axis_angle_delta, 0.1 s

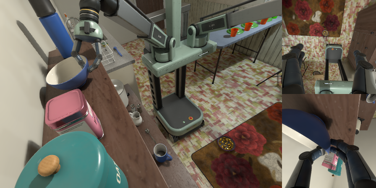R 472 -715 1477, 49 -46 -74, 29 89 -36, 0, tips 0 -8 145, 12 8 146, -12 8 147. L 683 169 1269, 0 0 -100, 0 -100 0, 126, tips 0 75 145, 12 -74 147, -12 -74 147. Camera 934 -685 1715, -69 20 -69, 43 89 -17

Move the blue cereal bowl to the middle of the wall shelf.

right position: 0.0 0.0 -0.2; rotation: -1.00 -0.06 0.00 2.0; thumb: 0.0 2.6 -1.6; index: 0.0 -2.3 -1.2; middle: 0.0 -2.3 -1.2
left position: 0.0 0.0 0.0
